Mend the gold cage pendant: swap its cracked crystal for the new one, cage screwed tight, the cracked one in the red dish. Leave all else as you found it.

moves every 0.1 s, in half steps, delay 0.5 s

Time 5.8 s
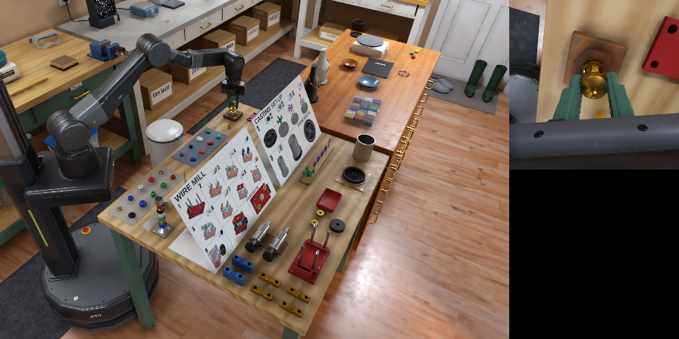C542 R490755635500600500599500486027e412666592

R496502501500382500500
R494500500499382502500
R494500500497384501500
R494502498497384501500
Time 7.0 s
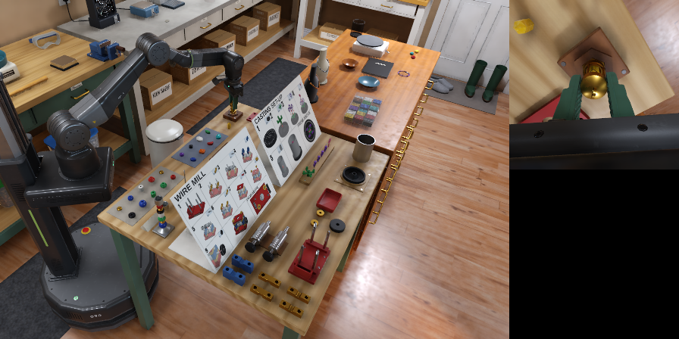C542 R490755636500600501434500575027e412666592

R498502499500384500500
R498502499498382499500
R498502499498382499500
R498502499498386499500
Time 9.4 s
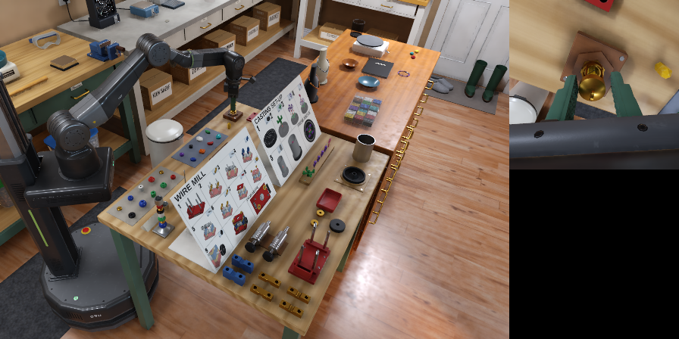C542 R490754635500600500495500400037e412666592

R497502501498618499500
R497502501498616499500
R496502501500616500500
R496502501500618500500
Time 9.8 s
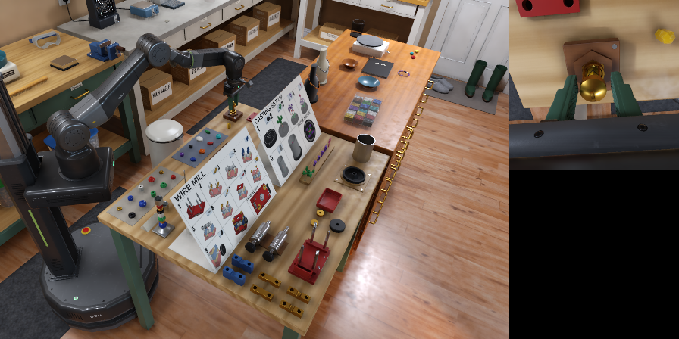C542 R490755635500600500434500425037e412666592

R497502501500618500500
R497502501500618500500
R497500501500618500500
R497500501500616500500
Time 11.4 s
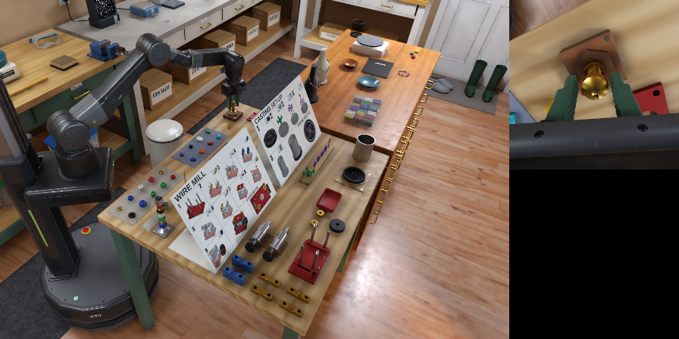C542 R490755635500600500581500559037e412666592

hold
hold
R496502501
R496502501500494500500
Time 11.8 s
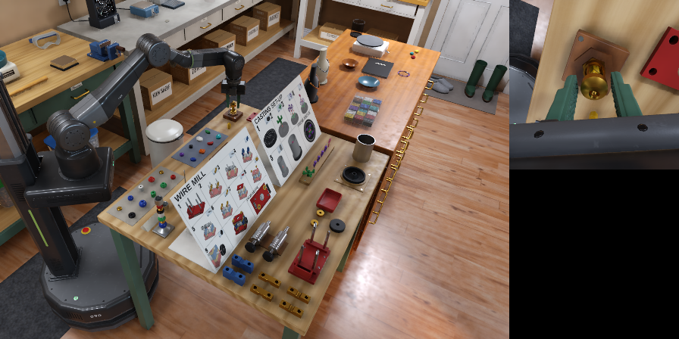C542 R490755635500600500600500490037e412666592

R496502501500470500500
R497502501500442500500
R497502501500414500500
R497502501499394502500
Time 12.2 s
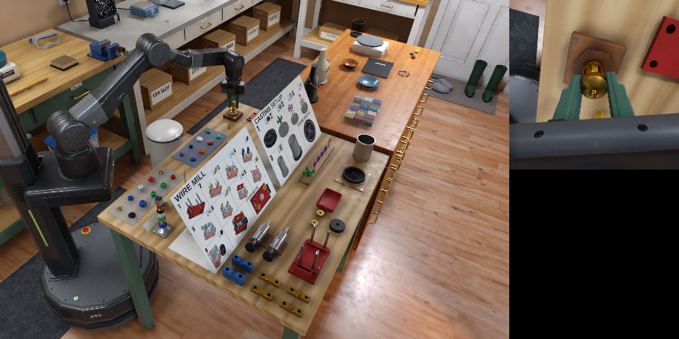C542 R490754635500600500599500484027e412666592

R496502501499384502500
R496502501500382500500
R496502501498384499500
R496502501498384499500
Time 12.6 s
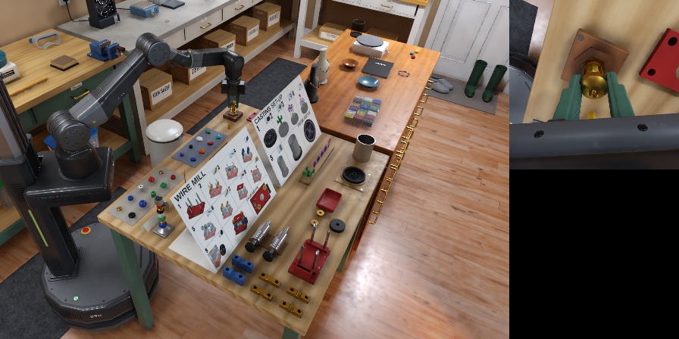C542 R490754635500600500599500514027e412665592

R496502499497382501500
R496502499497382501500
R494502498498384499500
R494502498498384499500
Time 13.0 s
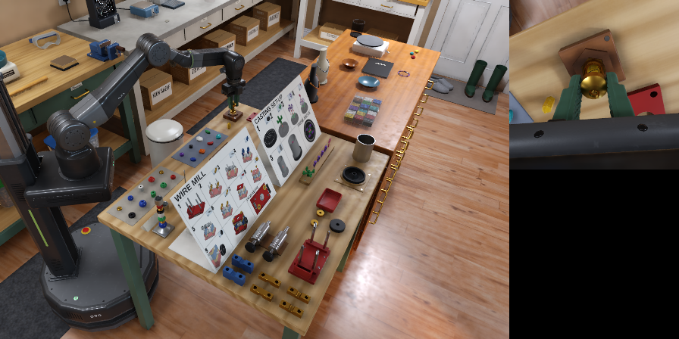C542 R490754635500600501555499584027e412666592

R496502499498382499500
R498502499497382501500
R498502499498382499500
R496502499498382499500
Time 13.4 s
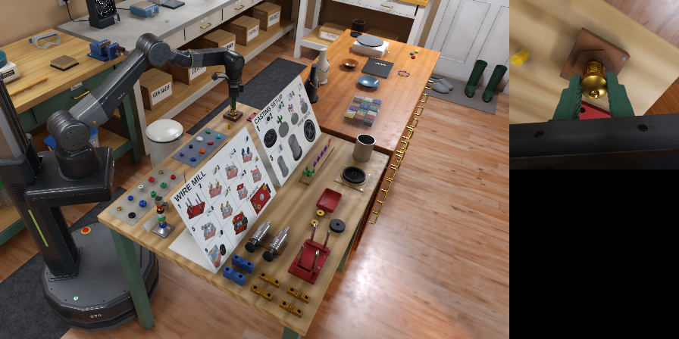C542 R490754636500600500472500596027e412665592

R496502499499384497500
R498502499498384499500
R498502499500382500500
R498502499500382500500
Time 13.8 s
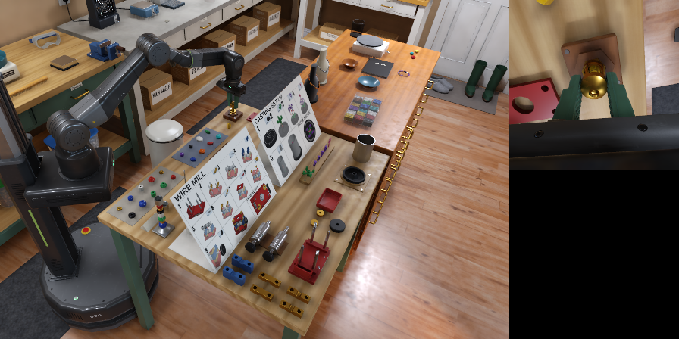C542 R490754636500600500409499540027e412666592

R498502499501384498500
R498502499499386497500
R498502499499402497500
R498502499498424499500
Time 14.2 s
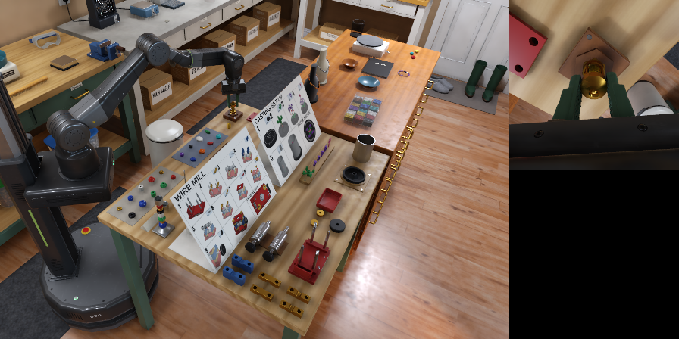C542 R490754636500600500410500456027e412666592

R498502499500456500500
hold
hold
R498502499
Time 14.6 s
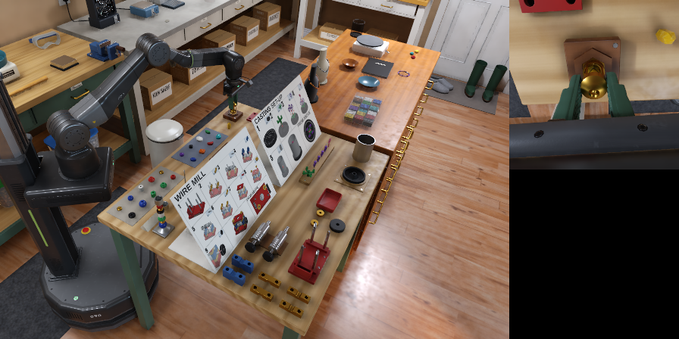C542 R490754635500600500473500404027e412666592

R498502499498500499515
R498502499498500499510
hold
hold
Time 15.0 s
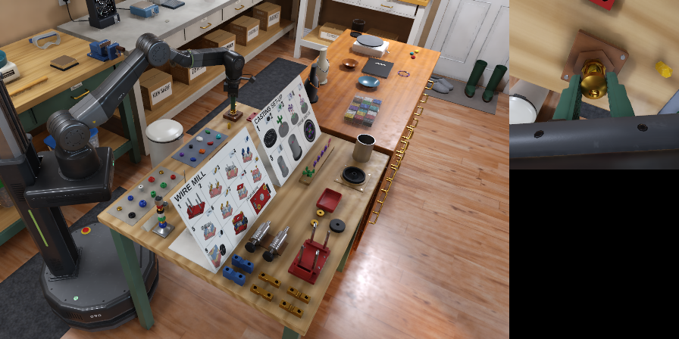C542 R490754635500600501500501400027e412666591

R497502501501506498500
R496502501501530498500
R496500501498560499500
R497500503500588500500
R497502503500606500500
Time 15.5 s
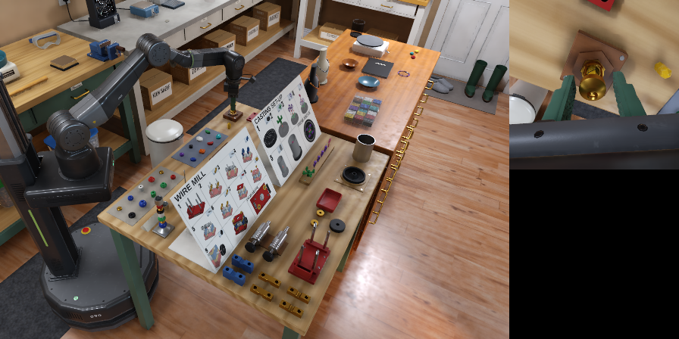C542 R490754635500600500500500400036e412666591

R496502501500614500500
R496502501500618500500
R497500501500618500500
R497500501500618500500
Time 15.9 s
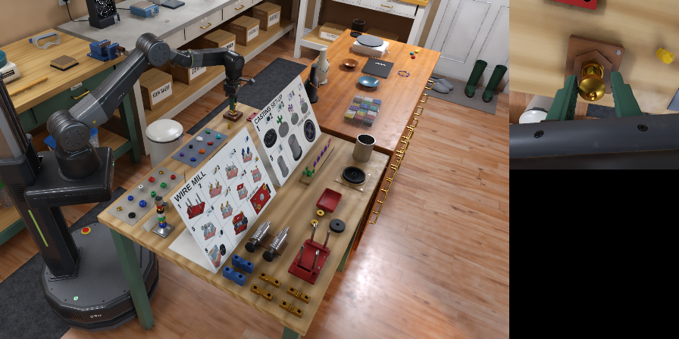C542 R490754635500600500470500405037e412665591

R497502501500618500500
R496502501500616500500
R496502501500616500500
R497502501500618500500
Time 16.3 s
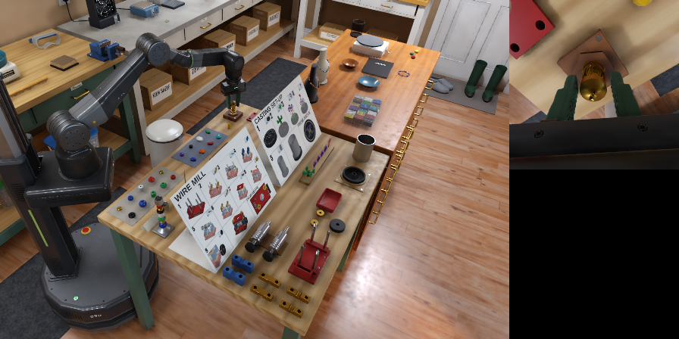C542 R490754635500600500405500470037e412665592

R497502501500618500500
R497502501500618500500
R496500501500616500500
R496500499500616500500
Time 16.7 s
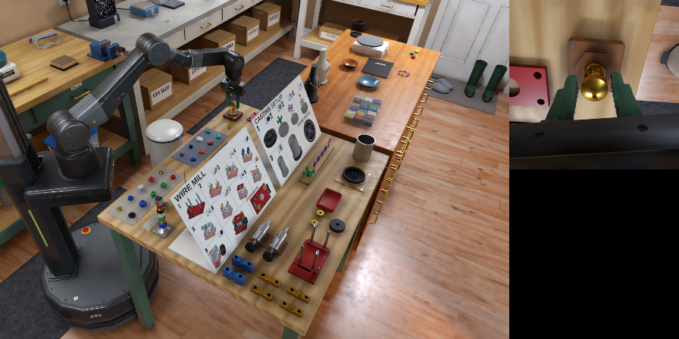C542 R490754635500600500415500553037e412665592

R496502499500618500500
R497502501500618500500
R497502501500618500500
R496502501500616500500
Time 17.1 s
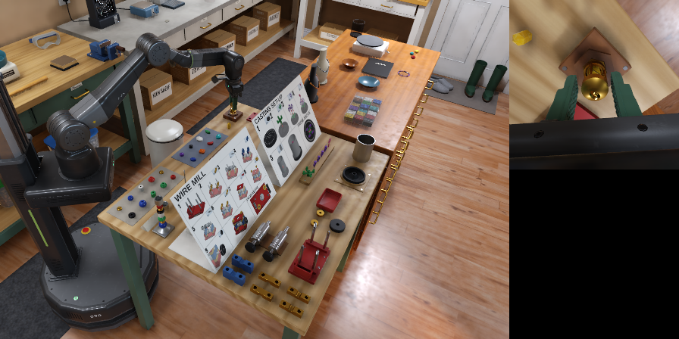C542 R490754635500600500486500599037e412666592

R496502501500616500500
R497500501500614500500
R497500501500598500500
R497502501500576500463
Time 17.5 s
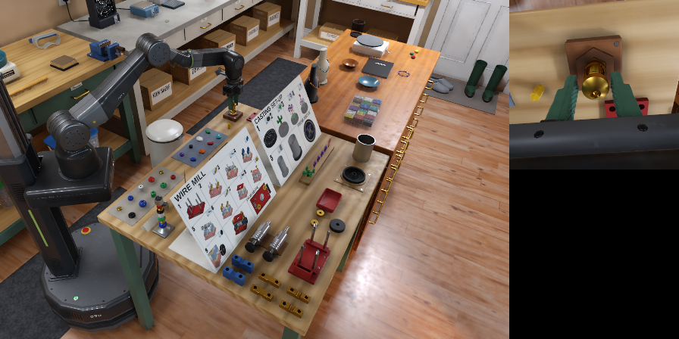C542 R490754635500600500567500574037e412666592

R497502501501544498500
hold
hold
hold
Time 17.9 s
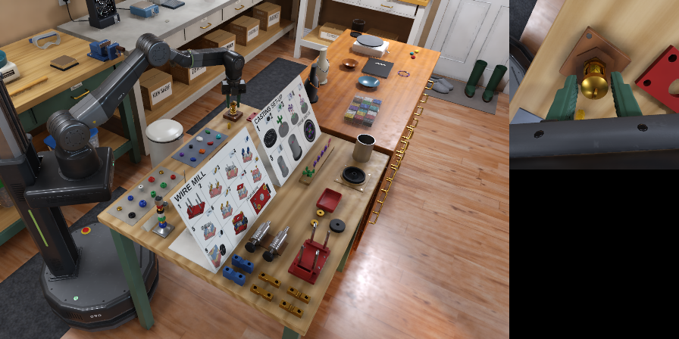C542 R490754635500600500600500503037e412666592

hold
R496500501500496500500
R497500501500472500500
R497500501500442500500
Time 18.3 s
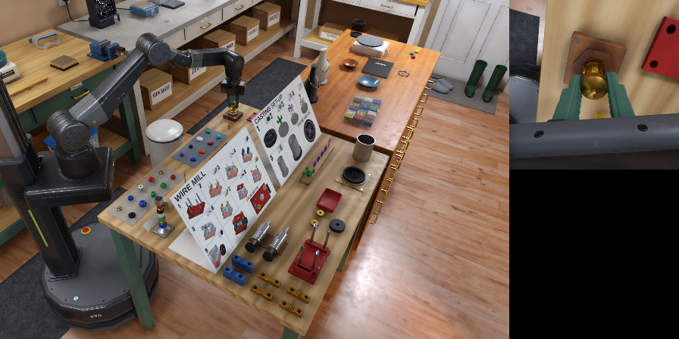C542 R490754635500600500599500484027e412665591

R496502501498412499500
R496502501498392499500
R496502501499384502500
R496502501499384502500
R496500501500384500500
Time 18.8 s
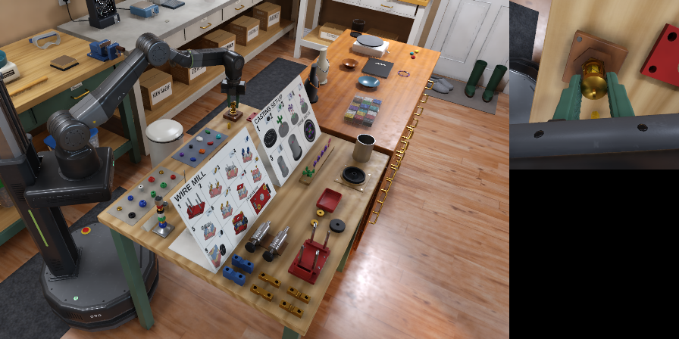C542 R490754635500600500600500505027e412666592

R496500501498382499500
R496500499497382501500
R496500499497384501500
R495500496498384499500
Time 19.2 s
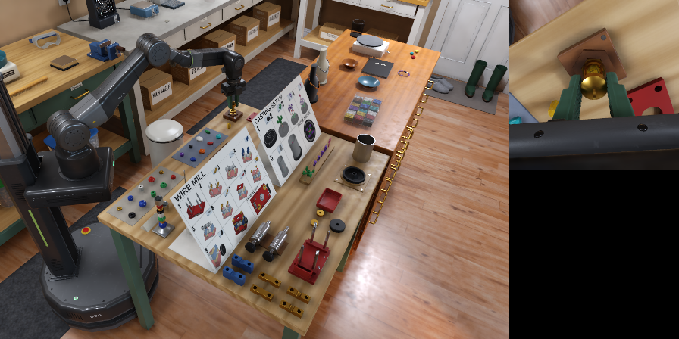C542 R490754635500600501564500577027e412666592

R495500496498382499500
R496500499498382499500
R498502499498384499500
R498502499498384499500
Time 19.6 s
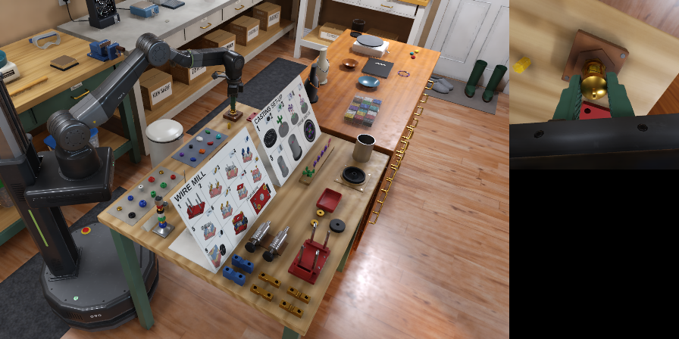C542 R490754636500600500483500598027e412666592

R498502499498382499500
R498502499498382499500
R498502499500382500500
R498502499500382500500
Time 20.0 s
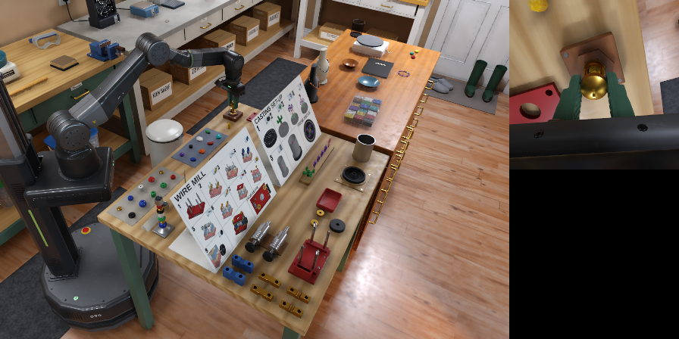C542 R490754636500600500414500550027e412665592

R498502499498384499500
R497502501499384497500
R496502501501386498500
R496502501500402500500
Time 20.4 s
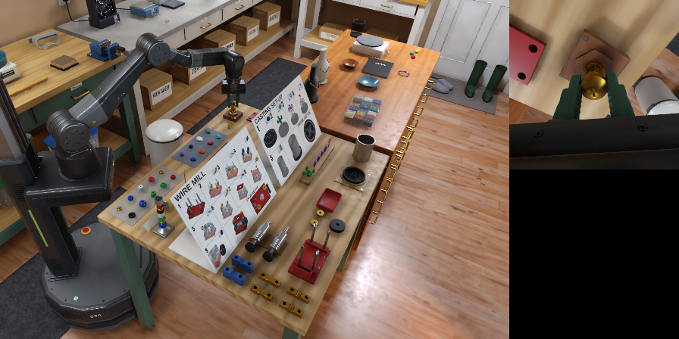C542 R490754636500600500406500466027e412666592

R497502501498424499500
R497502501498456499500
hold
R496502499
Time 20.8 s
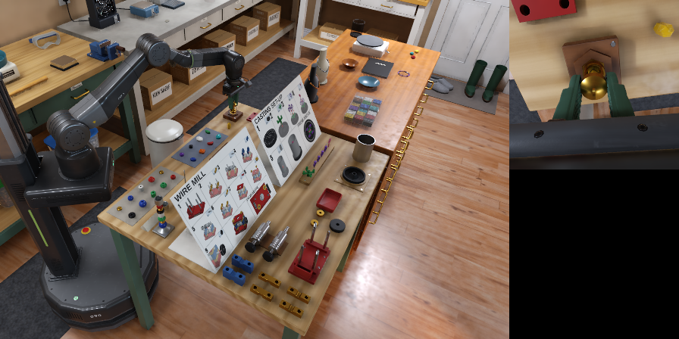C542 R490754635500600501464501407027e412665591

hold
hold
R498502499499500502514
R498502499499500502510
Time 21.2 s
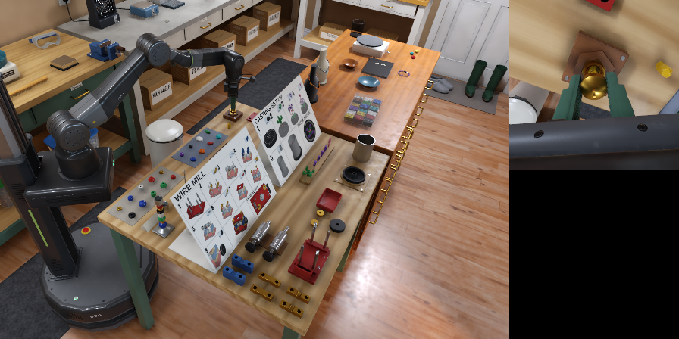C542 R490754635500600500500500400027e412666592

R496502501498500499500
R496502501
hold
hold
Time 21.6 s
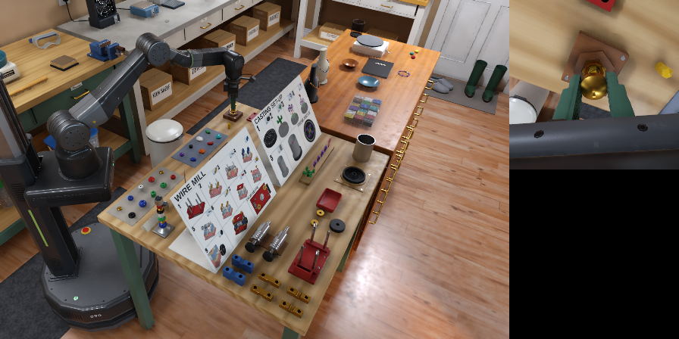C542 R490754635500600501499501400027e412666591

R497502501500504500500
R497502501500528500500
R496500501500558500500
R496500501500588500500
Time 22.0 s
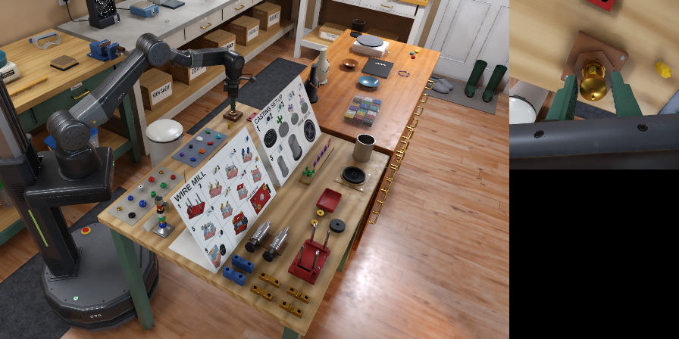C542 R490754635500600500499500400037e412666592

R497502501500608500500
R497502501500616500500
R497502501500616500500
R496500501500618500500
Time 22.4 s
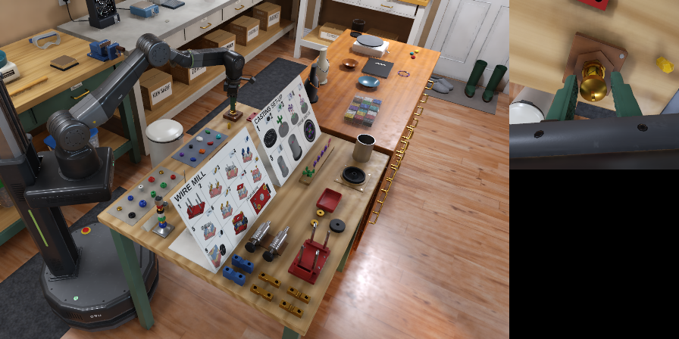C542 R490754635500600500478500402037e412666592

R496502501500618500500
R496502501498618499500
R496502499498616499500
R498500499500616500500
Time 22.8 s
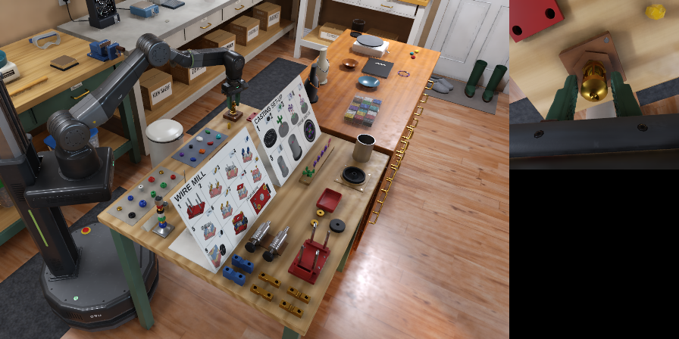C542 R490754636500600500414500450037e412666592

R498500499500618500500
R496502501500618500500
R495502503500618500500
R497500501500616500500
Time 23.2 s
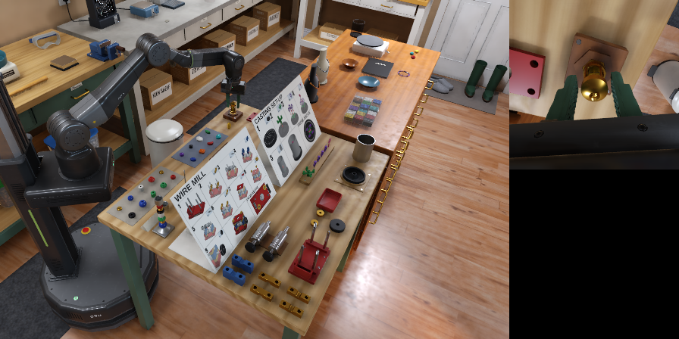C542 R490754635500600500406500534037e412666592

R497500501500616500500
R497500501500618500500
R497500501500618500500
R497502501500618500500
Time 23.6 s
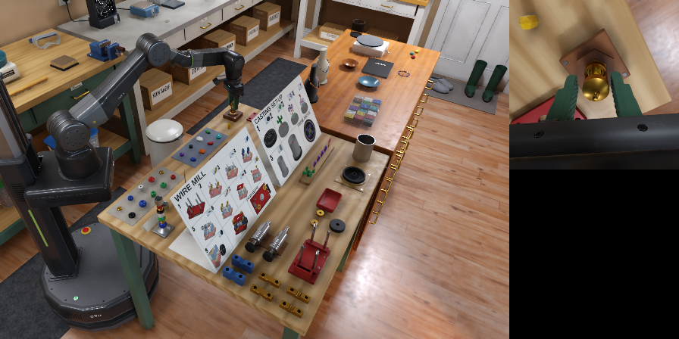C542 R490754635500600500465500594037e412666592

R497502501500618500500
R496502501501616498500
R496502501499614497500
R496500501500598500500
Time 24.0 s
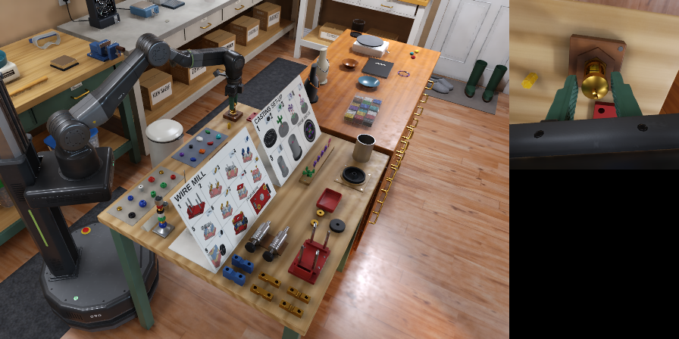C542 R490754635500600500549500587037e412666592

R497502501500576500463
R498502499500542500500
R497502501500514500500
hold
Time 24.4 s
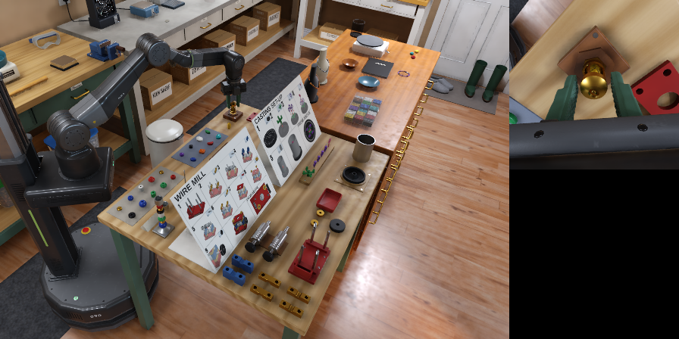C542 R490754635500600500598500520037e412665592

hold
hold
R496500501500496500500
R496500501500472500500
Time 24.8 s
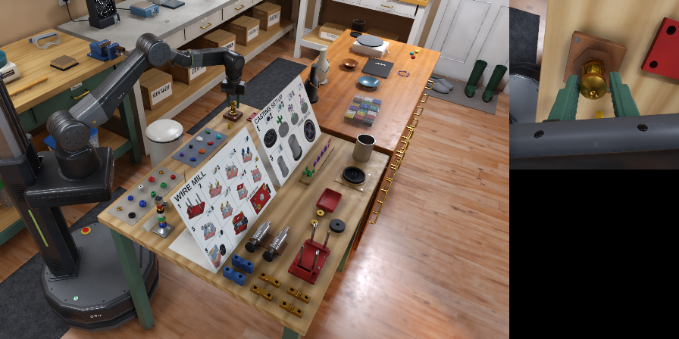C542 R490754635500600500599500484027e412666592

R496500501500442500500
R496502501500412500500
R496502501500394500500
R496502501498386499500
R496502501498382499500
R496502501497382501500
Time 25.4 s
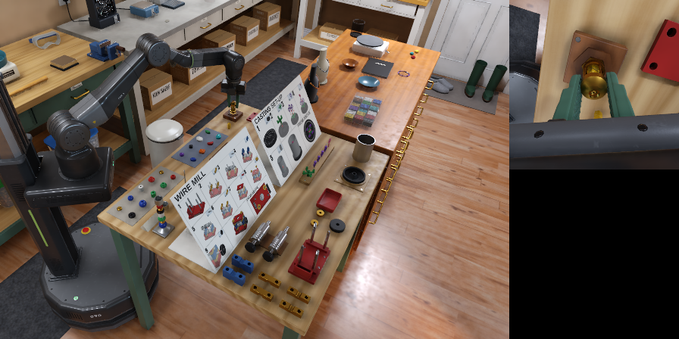C542 R490754635500600500600500498027e412666591

R496502499499382502500
R496502499499382502500
R496502499498384499500
R496502499498384499500
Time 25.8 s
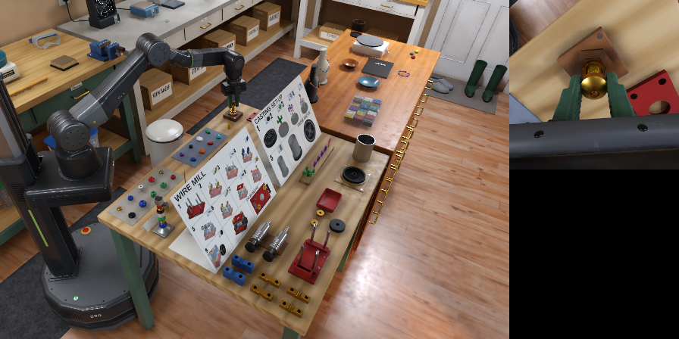C542 R490754635500600500579499561027e412665592

R496502499498382499500
R496502499498382499500
R496502499498384499500
R496502499498384499500
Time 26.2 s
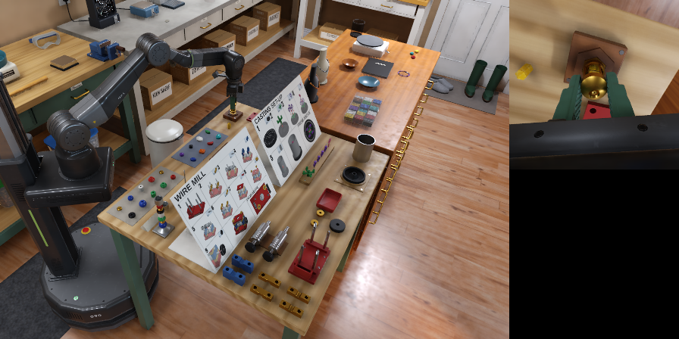C542 R490754636500600501493499600027e412665592

R498502499498382499500
R499502497498382499500
R499502497498382499500
R498502499498384499500
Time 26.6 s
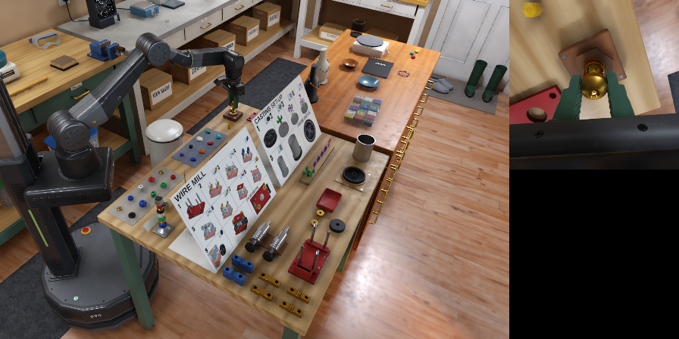C542 R490754636500600501419500559027e412665592

R498502499499384497500
R496502499501382498500
R496502499500386500500
R496502499498402499500
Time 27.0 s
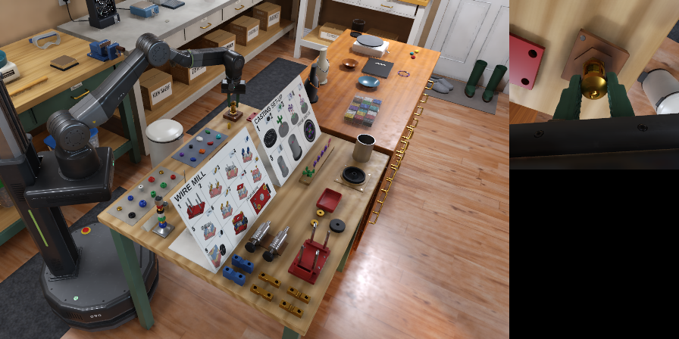C542 R490754636500600501403500476027e412666592

R496500501498424499500
R496492501500458500500
R496480501500486500500
R497462501
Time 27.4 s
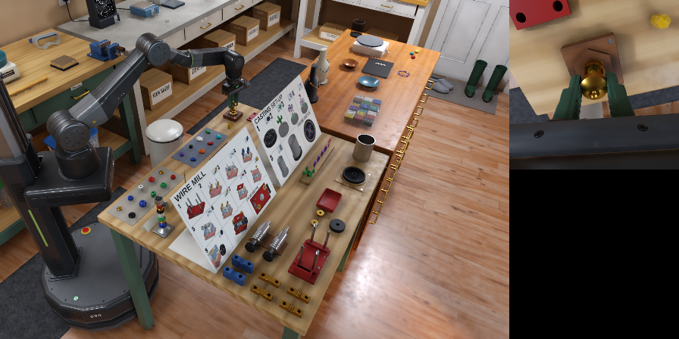C542 R490754635500600501455501411027e412665591

R497452501
R499458502
R499472502
R497488501
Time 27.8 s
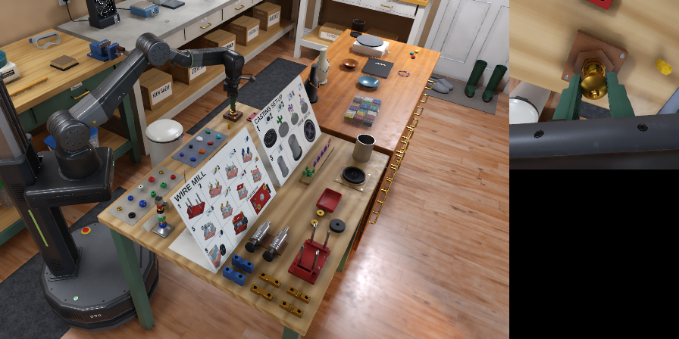C542 R490753635500600500499500400027e411665591

hold
hold
hold
R511502478500512500500
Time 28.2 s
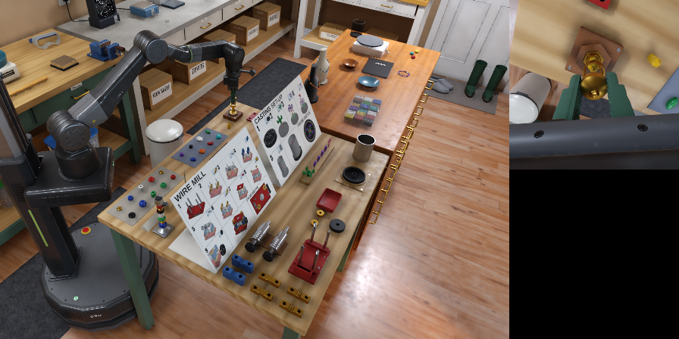C542 R490744635500600500499500400027e410662590

R526502456500528500500
R542504433500544500500
R544508426500550500500
R537520434500546500500
R525534451499540497500
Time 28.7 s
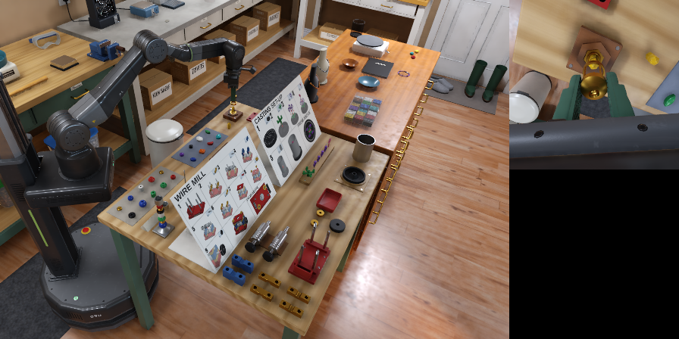C542 R490743635500600500498500400027e411662589

R513550473499530497500
R504556489498520499500
R501550498500512500500
R497540503500508500500
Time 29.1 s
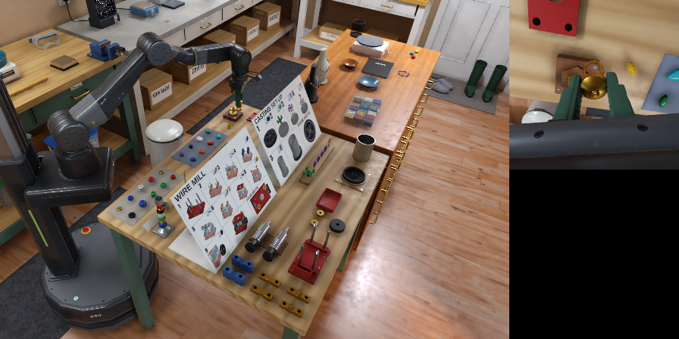C542 R499744621499600501467500406027e417662583

R495528503
R495522503
R496516501
R496516499500500500515
